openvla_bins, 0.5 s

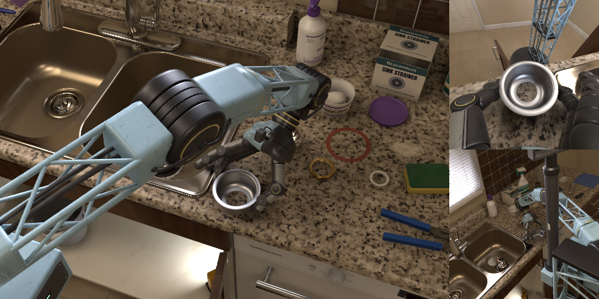R 37 96 1294, -52 85 12, -75 -51 42, 89, tips 0 -50 176, 30 110 168, 0 62 178, -30 115 165. Camera 2028, -4 -61 -79

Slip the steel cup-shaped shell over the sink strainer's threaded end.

128 121 119 142 137 120 124 128 128 128 128 126 129 128 127 128 128 128 128
